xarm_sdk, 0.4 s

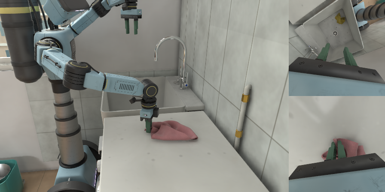R 484 -465 865, 1 1 -100, 41 91 2, 8. L 448 -51 1258, 0 0 -100, -76 65 0, 45. Camera 351 -1358 1427, 12 91 -40, 99 -13 -1
right.set_servo_cartesian([483.9, -465.0, 864.6, 179.0, 0.3, 155.6])
right.set_gripper_position(61)
left.set_servo_cartesian([448.1, -50.9, 1257.8, -179.9, -0.2, -130.4])
left.set_gripper_position(351)

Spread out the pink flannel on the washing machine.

right.set_servo_cartesian([480.5, -465.5, 878.1, 179.4, 0.0, 155.6])
right.set_gripper_position(40)
left.set_servo_cartesian([448.7, -51.7, 1257.5, -180.0, -0.2, -130.4])
